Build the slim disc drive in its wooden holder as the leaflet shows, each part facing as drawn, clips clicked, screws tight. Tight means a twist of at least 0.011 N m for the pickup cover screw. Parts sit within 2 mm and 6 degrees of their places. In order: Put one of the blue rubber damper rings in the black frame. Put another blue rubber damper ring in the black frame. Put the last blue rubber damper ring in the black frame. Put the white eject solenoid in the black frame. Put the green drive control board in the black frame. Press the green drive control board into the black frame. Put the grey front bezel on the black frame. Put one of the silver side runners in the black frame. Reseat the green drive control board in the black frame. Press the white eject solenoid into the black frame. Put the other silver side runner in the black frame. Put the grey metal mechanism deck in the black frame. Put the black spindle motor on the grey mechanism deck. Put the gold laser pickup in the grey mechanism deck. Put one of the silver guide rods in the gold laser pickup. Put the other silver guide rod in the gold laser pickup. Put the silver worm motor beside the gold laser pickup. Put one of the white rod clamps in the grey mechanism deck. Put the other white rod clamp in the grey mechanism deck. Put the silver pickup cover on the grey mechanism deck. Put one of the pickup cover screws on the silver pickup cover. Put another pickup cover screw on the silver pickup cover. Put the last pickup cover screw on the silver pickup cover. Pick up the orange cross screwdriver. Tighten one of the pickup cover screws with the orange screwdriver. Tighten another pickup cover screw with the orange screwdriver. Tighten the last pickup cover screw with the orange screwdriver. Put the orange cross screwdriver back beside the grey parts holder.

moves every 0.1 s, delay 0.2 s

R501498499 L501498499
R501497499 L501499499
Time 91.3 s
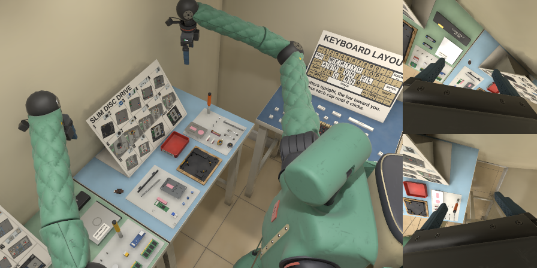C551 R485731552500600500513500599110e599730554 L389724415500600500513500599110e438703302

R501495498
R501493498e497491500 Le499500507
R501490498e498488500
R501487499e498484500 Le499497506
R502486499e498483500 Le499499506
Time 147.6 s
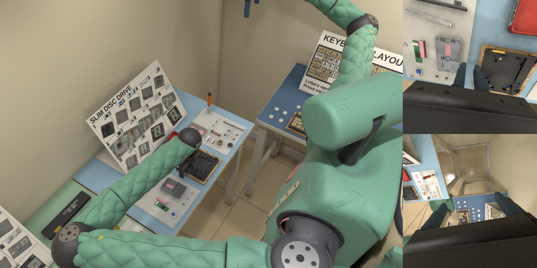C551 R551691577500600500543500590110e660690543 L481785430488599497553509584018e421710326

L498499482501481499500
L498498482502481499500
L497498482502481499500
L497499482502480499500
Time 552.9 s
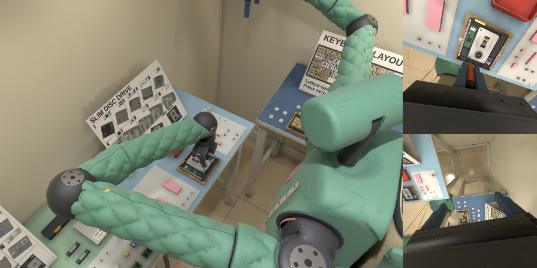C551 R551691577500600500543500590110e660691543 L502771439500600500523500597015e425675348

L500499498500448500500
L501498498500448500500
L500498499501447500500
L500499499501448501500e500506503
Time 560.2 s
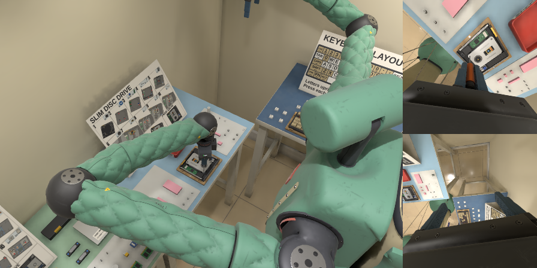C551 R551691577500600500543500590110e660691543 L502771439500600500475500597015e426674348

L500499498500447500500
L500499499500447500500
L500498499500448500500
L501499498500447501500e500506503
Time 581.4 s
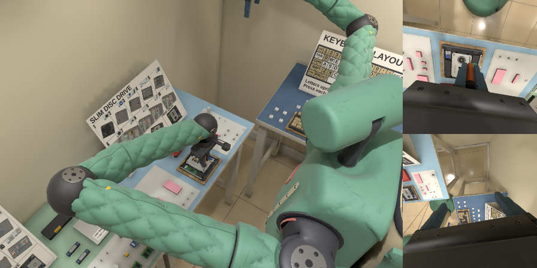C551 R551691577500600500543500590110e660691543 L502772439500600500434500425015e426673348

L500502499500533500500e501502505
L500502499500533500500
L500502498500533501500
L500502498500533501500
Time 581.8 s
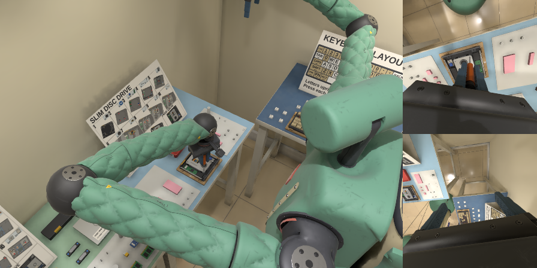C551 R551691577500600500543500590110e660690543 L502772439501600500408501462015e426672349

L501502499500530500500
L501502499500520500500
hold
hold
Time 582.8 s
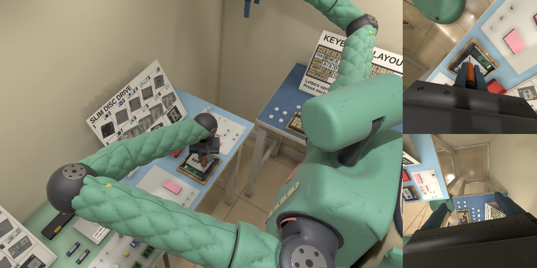C551 R551691577500600500543500590110e660691543 L502772439500600500400500498015e426671349

L500499499500484500500
L500501499501490500500
L500502499
hold
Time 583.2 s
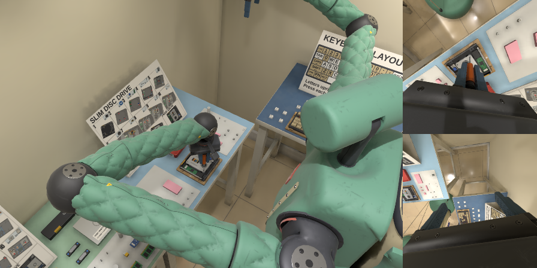C551 R551691577500600500543500590110e660691543 L502772439500600500403500477015e426671349

L500499499500500500500
hold
hold
L501500499500506500500
L500501499500512500500
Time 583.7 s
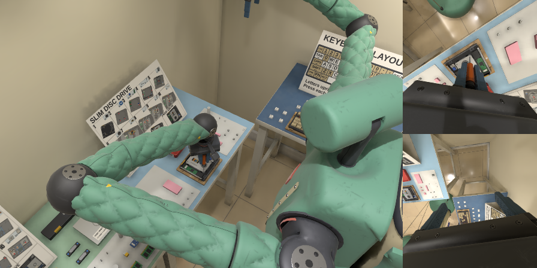C551 R551691577500600500543500590110e660691543 L502772439500600500403500476015e426671349

L500501499500518500500
L500501499500522500500
L501501498501524500500e502500505
L501501498501525500500e502500504
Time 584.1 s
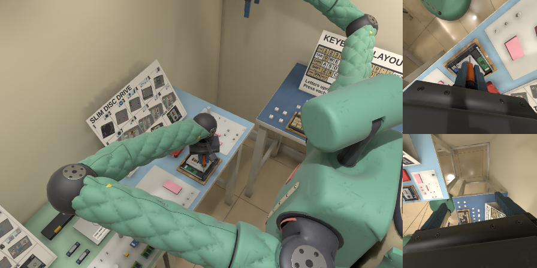C551 R551691577500600500543500590110e660691543 L502773439500600499400500495015e426672349

L501501498500525501500
L500501499500524500500
L500501499500524500500
L500501498500523500500
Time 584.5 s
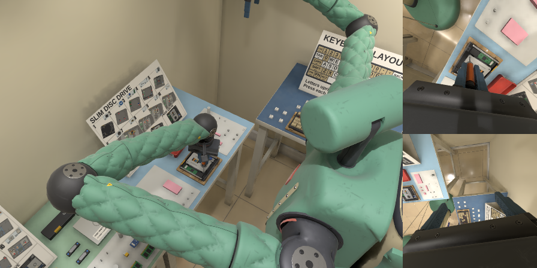C551 R551691577500600500543500590110e659691543 L502773439500600500403500526015e427670349

L501501498500515500500
L501501498500506500500
hold
L501501498500501500500
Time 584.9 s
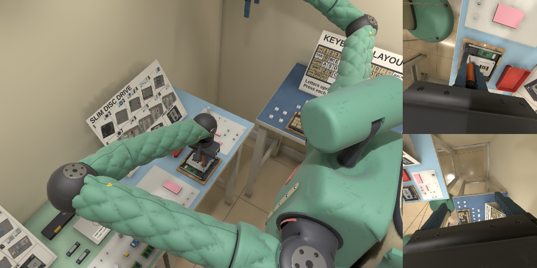C551 R551691577500600500543500590110e659691543 L502773439500600500415500553015e427671349

L500501498500502500500
L500501498500506500500
L500501499500512500500e501501505
L500501499500518500500
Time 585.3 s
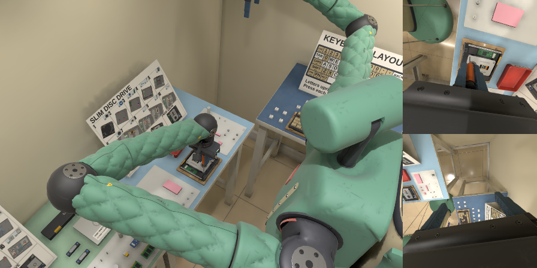C551 R551691577500600500543500590110e659691543 L502773439500600500416500554015e427671349

L500501499500522500500
L501501498500524500500
L501501498500524500500
L501501498500524500500
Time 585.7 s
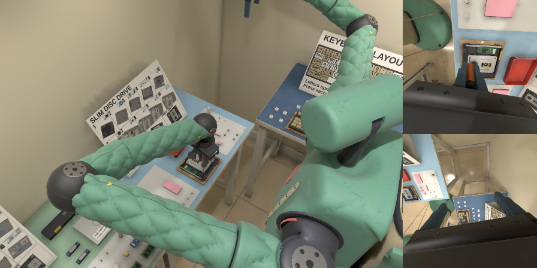C551 R551691577500600500543500590110e660691543 L502773439500600500433500574015e427670350

L501501498500524500500e501501505
L501501498500524500500e502500505
L501501499500523500500
L501501499500516500500
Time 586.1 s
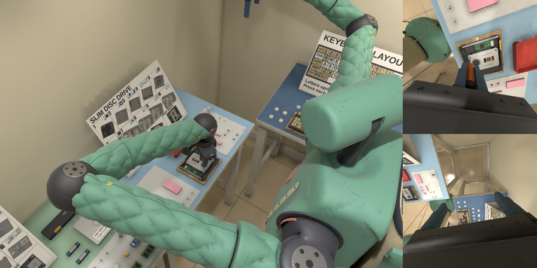C551 R551691577500600500543500590110e660691543 L502772439500600500461500592015e427669350

hold
hold
hold
L501501498500506500500
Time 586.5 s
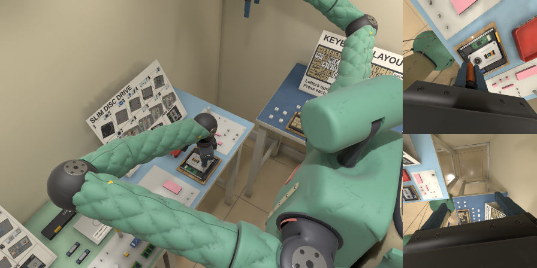C551 R551691577500600500543500590110e659691543 L502773439500600500478500597015e427669350

L501501498500513500500
L501501498500520500500
L501501499500524500500
L501501499500527500500e500502504
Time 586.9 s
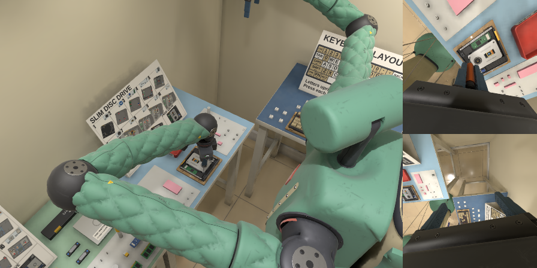C551 R551691577500600500543500590110e659691543 L502773439500600500489500599015e427669350

L501501499500528500500e500501504
L501501498500527500500e500502503
L501501498500527500500e501503504
L501501498500528500500e500503503
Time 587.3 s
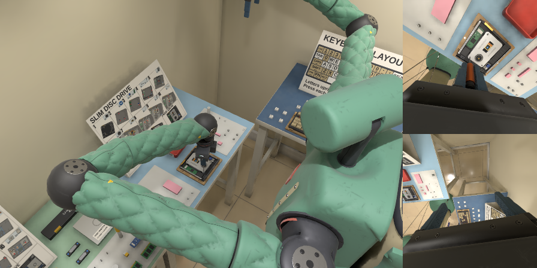C551 R551691577500600500543500590110e660691543 L502773439500600500526500597015e427668350

L501501498500528500500e501503504
L501501498500528500500e501503504
L501501498500528500500e501503504
L501501498500527500500e501503504
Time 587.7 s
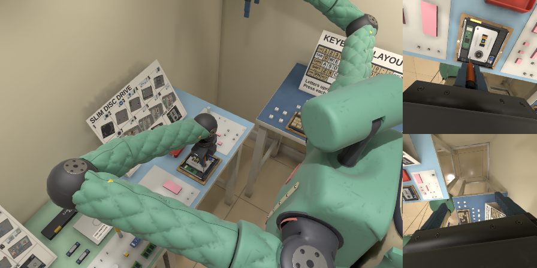C551 R551691577500600500543500590110e660691543 L502773439500600500560500580015e427668350

L501501498500526500500e501503504
L501501498500518500500
hold
hold
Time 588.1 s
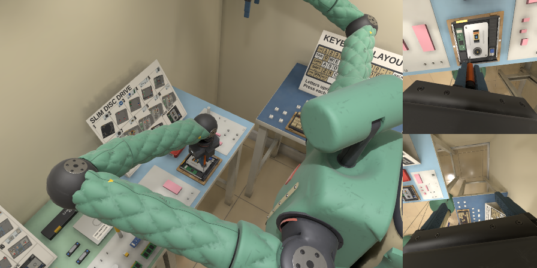C551 R551691577500600500543500590110e659691543 L502773439500600501584500554015e427667350

L500501499499498500500
L500500499499496500500
L501498499500496500500
L501495498501496500500
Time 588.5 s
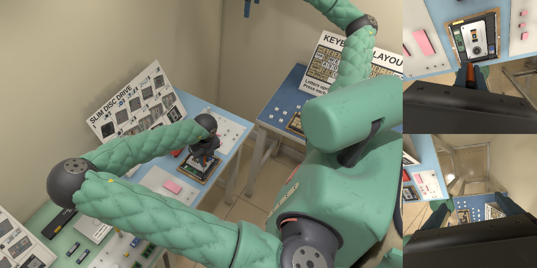C551 R551691577500600500543500590110e659691543 L502773439500600500584500554015e427667350

L501492499500494500500
L500490499500491500500
L498492501500487500500
L494495503500483500500
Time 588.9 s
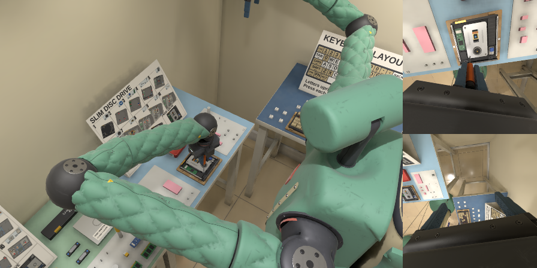C551 R551691577500600500543500590110e659691543 L502771439500600500580500560015e428666350

L487497507500481500500
L482497510500481500500e500501501
L479498512500481500500
L478498513501481500500
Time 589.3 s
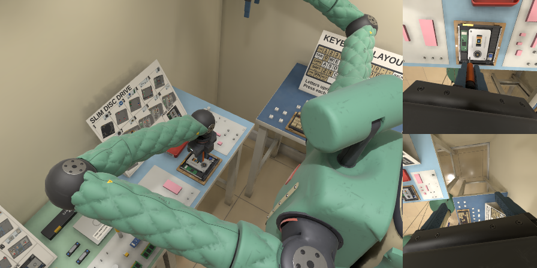C551 R551691577500600500543500590110e659691543 L498769442500600500563500578015e427666349

L478499513501481500500
L480499512500481501500
L485499509500481501500
L491498505500479500500
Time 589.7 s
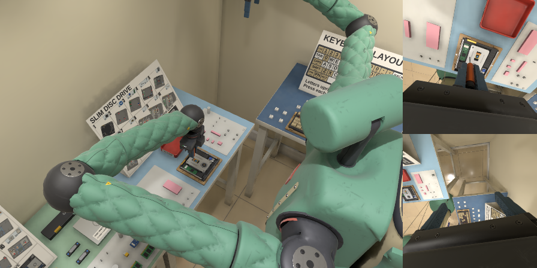C551 R551691577500600500543500590110e660691543 L489769448500600500539500592015e427667348

L496498502500468500500e501500505
L499498499500456500500e502497506
L500498499501449501500e502498506
L501499498501448500500e502500505
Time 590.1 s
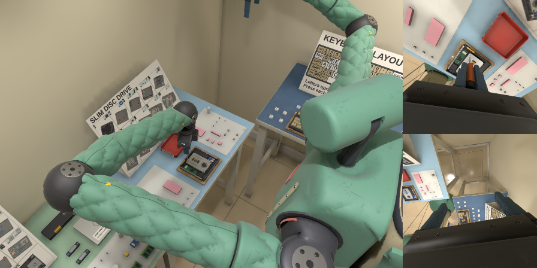C551 R551691577500600500543500590110e660691543 L485769450500600500500500600015e427665348

L501499498500447500500e502500506
L500499499500447500500e502500506
L500499499500448500500e502499506
L500499499500447500500e502499506
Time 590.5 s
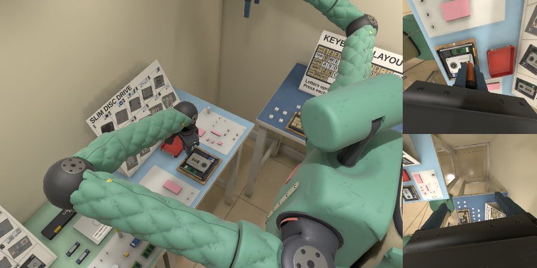C551 R551691577500600500543500590110e660691543 L485769450500600500431500572015e428663349

L501498498500447500500e502498506
L501498498500448500500e503498506
L501498499500448500500e503498506
L501499499500447500500e503498507
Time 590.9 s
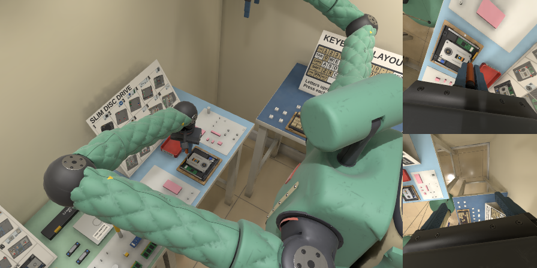C551 R551691577500600500543500590110e660691543 L485769450500600500400500505015e428661349

L500498499500448501500
L500499499500447501500
L501499499500447500500
L501499499500449500500e503497507
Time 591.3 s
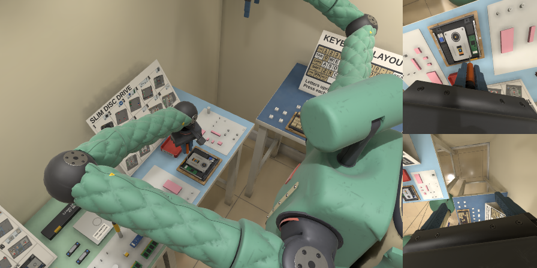C551 R551691577500600500543500590110e660691543 L485769450500600500424500435015e429658350

L500500499500462500500e503497507
L500502499500478500500
L501503498500490500500
L500502498
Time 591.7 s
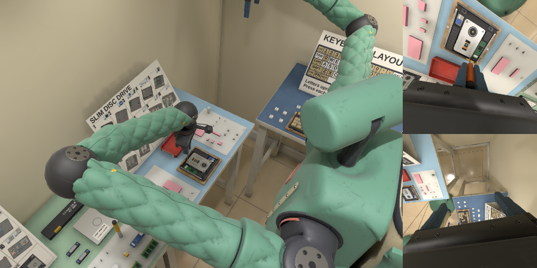C551 R551691577500600500543500590110e660691543 L485770450500600500477500403015e430657351

L500501498
hold
hold
hold
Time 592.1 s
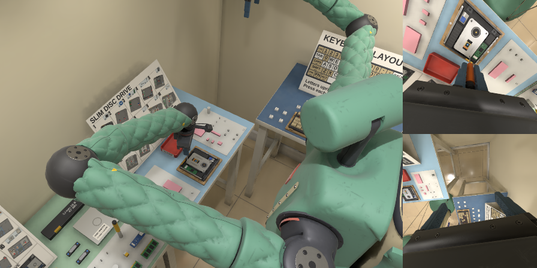C551 R551691577500600500543500590110e660691543 L485771450500600500482500402015e430657352

L501499500
hold
L501500500
L501501499
L501501499
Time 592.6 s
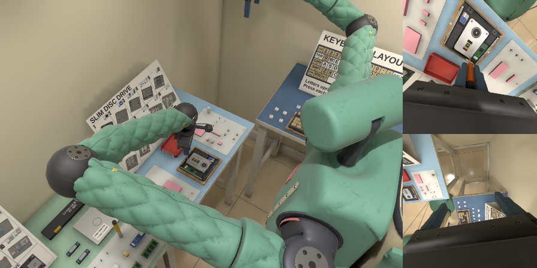C551 R551691577500600500543500590110e660691543 L485771450500600500482500402015e430657352

L501501498
hold
hold
L500499499
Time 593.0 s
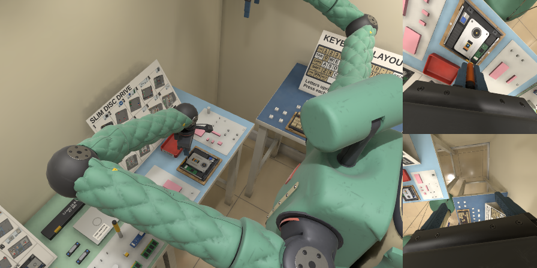C551 R551691577500600500543500590110e660691543 L485772450500600500482500402015e430658352

L500497499
L500497498
L500498498
L500500498
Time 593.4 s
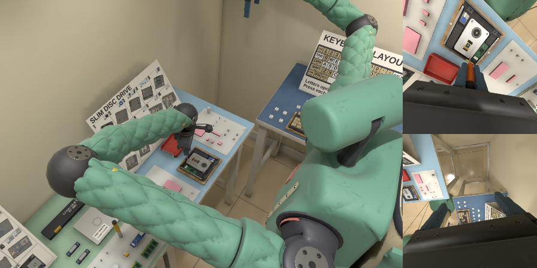C551 R551691577500600500543500590110e660691543 L485771450500600500482500402015e430658352

L500501499501501500500
L500501499501506500500
L500501499500512500500
L500501499500522500500
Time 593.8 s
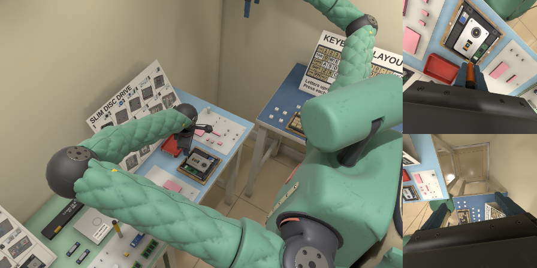C551 R551691577500600500543500590110e660691543 L485772450500600500479500402015e430658352

L501501499500530500500
L501501499501538500500e499508504
L501501499501544500500e499508504
L501501499500547500500e498510502
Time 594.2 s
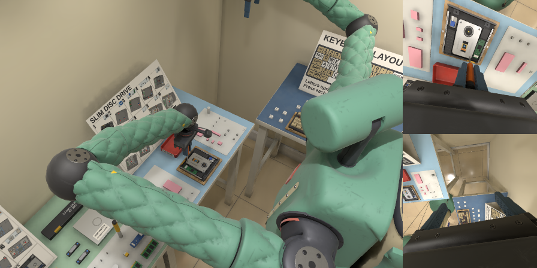C551 R551691577500600500543500590110e660691543 L485772450500600500442500418015e429659352

L501500498500547500500e499511502
L501499498500547500500e498510501
L501500498500548500500e498510502
L501500498500548500500e498509502
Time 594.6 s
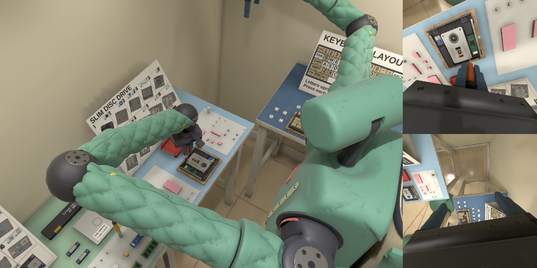C551 R551691577500600500543500590110e660691543 L485772450500600500404500472015e429662351

L500500498500547499500e499509502
L500500498500547499500e499509502
L500500499500546500500
L501500499500546501500
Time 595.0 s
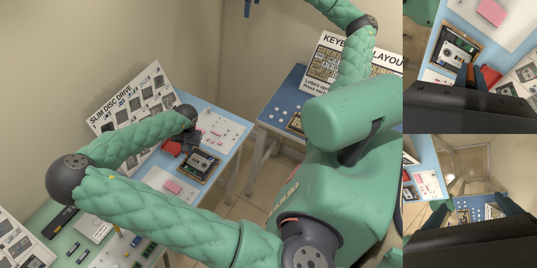C551 R551691577500600500543500590110e660691543 L485772450500600500409500540015e428663350

L501500499500547500500
L500500498500548500500e500507504
L500500498500547500500e500506504
L501500498500547500500e500507504
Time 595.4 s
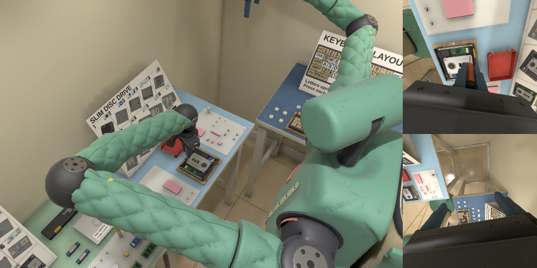C551 R551691577500600500543500590110e660691543 L485772450500600500454500589015e427665349

L501500499500547500500e500508504
L500500499500547500500e500508504
L500500499500547500500e499508503
L500500498500547500500e499508503
